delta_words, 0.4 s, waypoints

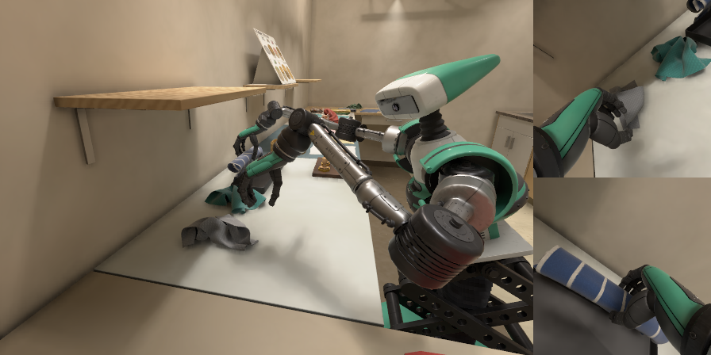R -86 313 1178, -7 100 2, -96 -7 25, 45, tips 15 15 125, 21 75 125, 4 75 125, -12 75 122, -28 71 110. L -11 292 671, 0 100 0, 97 0 -26, 32, tips 15 -23 124, 21 -70 125, 4 -70 125, -13 -70 121, -28 -73 109. Base. Camera 406, 0 33 94, 100 0 0

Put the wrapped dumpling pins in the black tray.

R right 23 down 20 near 6 tipnear 1 tipright 1 close 15t500513499i500494499m500496499r500499500l500500500 L right 0 open 1t500500500i500500500m500500500r500500500l500501500 B500500500
